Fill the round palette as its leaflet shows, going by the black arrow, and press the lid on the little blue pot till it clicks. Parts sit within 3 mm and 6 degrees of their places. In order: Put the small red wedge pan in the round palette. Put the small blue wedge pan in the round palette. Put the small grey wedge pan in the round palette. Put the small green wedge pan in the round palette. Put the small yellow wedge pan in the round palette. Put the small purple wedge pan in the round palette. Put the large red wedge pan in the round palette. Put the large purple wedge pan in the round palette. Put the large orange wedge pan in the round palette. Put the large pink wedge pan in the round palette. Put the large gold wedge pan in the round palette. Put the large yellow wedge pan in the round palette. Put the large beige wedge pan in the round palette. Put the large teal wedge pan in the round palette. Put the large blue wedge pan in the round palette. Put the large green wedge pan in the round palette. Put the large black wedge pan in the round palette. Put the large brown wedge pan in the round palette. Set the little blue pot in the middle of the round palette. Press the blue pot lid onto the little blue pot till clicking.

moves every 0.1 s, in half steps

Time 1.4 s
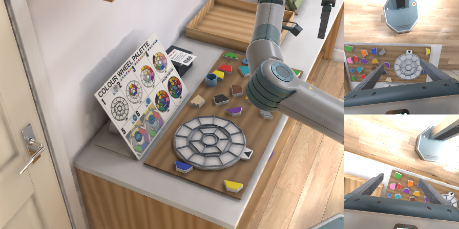C543 R637753634500600500470500404128e710720658 L566743547500600500471500404128e554681463

R503498497 L503498497
B505502497
B516506489
L497500497 B529512480
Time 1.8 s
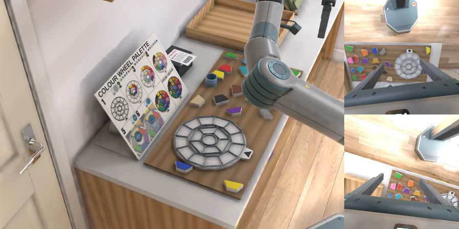C543 R637753635500600500468500405128e709720657 L564743550499600500468500405128e551681465

B537515475
B538515475
B531512479
B516507488
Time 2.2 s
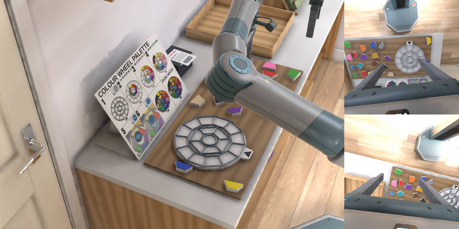C543 R628754637501600500462500407128e705721654 L549744557501600500462500407128e533681473

hold
hold
hold
hold
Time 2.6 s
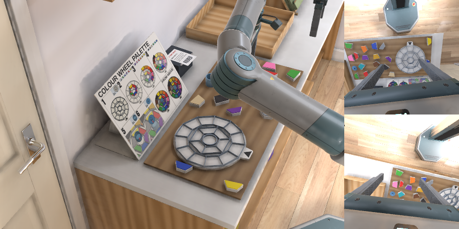C543 R631753637500600500462500408128e706719653 L553743557500600500462500408128e533681474

hold
hold
hold
hold
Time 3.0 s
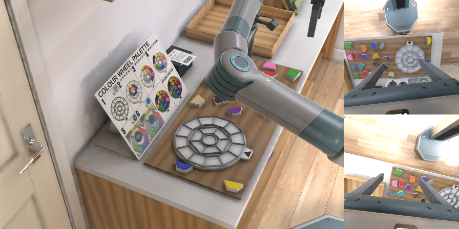C543 R630753637500600500462500408128e705720654 L551743557500600500462500407128e532681474

hold
hold
hold
hold
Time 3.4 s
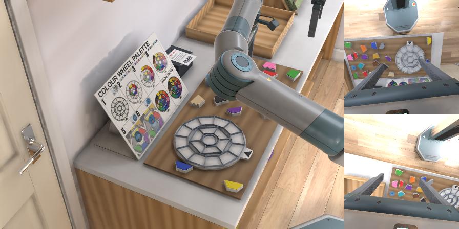C543 R630753637500600500462500408128e705720654 L551743557500600500462500407128e532681474

hold
R500506497500500500460 L500498487
R494516500500500500460 L498498475
R481538505500500500460 L494498442
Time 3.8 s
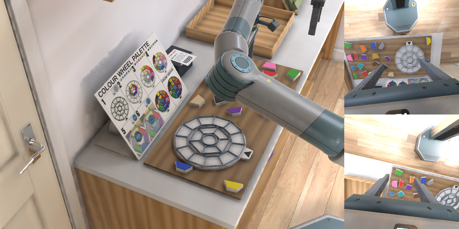C543 R629754637500600500462500408089e705720654 L551743556500600500462500407128e532681473

R465560507500502500460 L488498409
R447584510500502500460e455566517 L480496374
R434600513502504501489e446576515 L474496350e474504360
R427610515e443574512 L470496334e479508341
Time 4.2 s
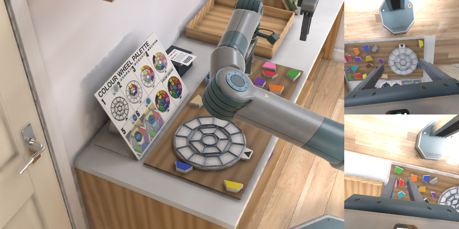C543 R621768639500600499461499408039e700728655 L548743536500600500462500407128e528681456

R426616516e440578510 L469496325e487512332
R425618518502502501500e440574507 L468498324e495522329
R421620520e436572504 L468500324e503528328
R422620518502504501500 L469502322e515534327
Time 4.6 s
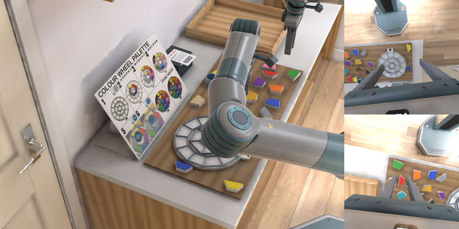C543 R609787642500600499459499409039e691739657 L542743510500600501462501407128e526684429

R423618517 L470502321e526538326
R432616513 L472500322e538540331
R442610514502502501500 L473500326e547544336
R458594509 L473498326e557548342
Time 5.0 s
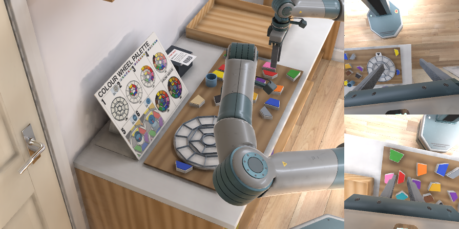C543 R598805645500600499458499409039e682751656 L537743483500600501462501407128e531690402

R474572507 L474498329e565552348
R485546503 L475500328e575556354
R494528500 L476500326e582560362
L476500326e589562369
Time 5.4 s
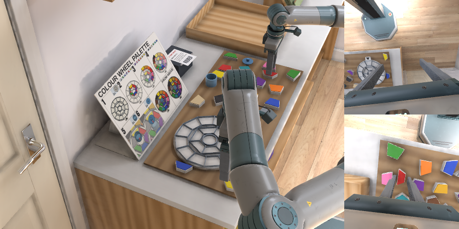C543 R596812646500600499458499409039e679756655 L533743460500600501462501407128e543698378

L474498329e591560383
L475498340
L478496359
L484496395
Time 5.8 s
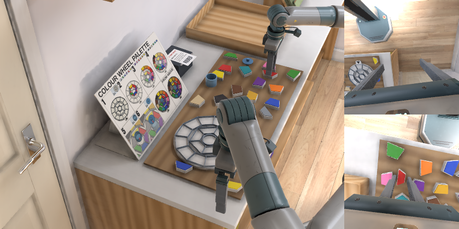C543 R596813646500600499458499409039e680756654 L529743435500600501462501408128e557708360

L490496429
L494498461
L498498480
hold
